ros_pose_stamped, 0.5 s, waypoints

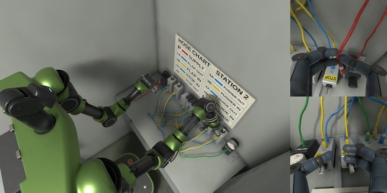R 685 -187 175, 9 0 -100, 0 100 0, 18, tips 0 -18 130, 12 16 131, -12 17 131. L 592 286 132, 32 -10 -94, -3 99 -11, 0, tips 0 9 130, 12 -9 132, -12 -7 132. Base. Camera 212 -380 1277, 22 48 -85, 83 -54 -10
right_pose: {position: {x: 0.6846, y: -0.1870, z: 0.1752}, orientation: {x: 0.000, y: 0.999, z: -0.001, w: 0.043}}
right_gripper: {position: 0.0176}
right_thumb: {thumb_x: 0.0000, thumb_y: -0.0182, thumb_z: 0.1299}
right_index: {index_x: 0.0115, index_y: 0.0164, index_z: 0.1305}
right_middle: {middle_x: -0.0115, middle_y: 0.0166, middle_z: 0.1306}
left_pose: {position: {x: 0.5920, y: 0.2860, z: 0.1320}, orientation: {x: -0.025, y: 0.986, z: -0.052, w: 0.159}}
left_gripper: {position: 0.0002}
left_thumb: {thumb_x: 0.0000, thumb_y: 0.0094, thumb_z: 0.1303}
left_index: {index_x: 0.0115, index_y: -0.0086, index_z: 0.1317}
left_middle: {middle_x: -0.0115, middle_y: -0.0072, middle_z: 0.1318}
base: {forward: 0.0000, left: 0.0000, turn_left: 0.000}

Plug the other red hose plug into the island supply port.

right_pose: {position: {x: 0.6847, y: -0.1872, z: 0.1752}, orientation: {x: 0.000, y: 0.999, z: 0.000, w: 0.043}}
right_gripper: {position: 0.0173}
right_thumb: {thumb_x: 0.0000, thumb_y: -0.0187, thumb_z: 0.1299}
right_index: {index_x: 0.0115, index_y: 0.0168, index_z: 0.1310}
right_middle: {middle_x: -0.0115, middle_y: 0.0163, middle_z: 0.1304}
left_pose: {position: {x: 0.6127, y: 0.1361, z: 0.1193}, orientation: {x: 0.126, y: 0.977, z: -0.071, w: 0.157}}
left_gripper: {position: 0.0000}
left_thumb: {thumb_x: 0.0000, thumb_y: 0.0010, thumb_z: 0.1252}
left_index: {index_x: 0.0115, index_y: -0.0017, index_z: 0.1274}
left_middle: {middle_x: -0.0115, middle_y: 0.0004, middle_z: 0.1278}
